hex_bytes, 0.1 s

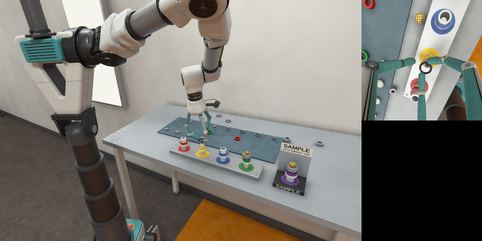R 62 462 790, 12 98 13, -71 18 -69, 29, tips 0 -21 199, 18 10 199, -18 10 199. Base. Camera 561, -3 42 91, 100 8 0

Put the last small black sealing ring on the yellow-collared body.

80B7F98068017F57EDEB2800800800800800800800800800800800800
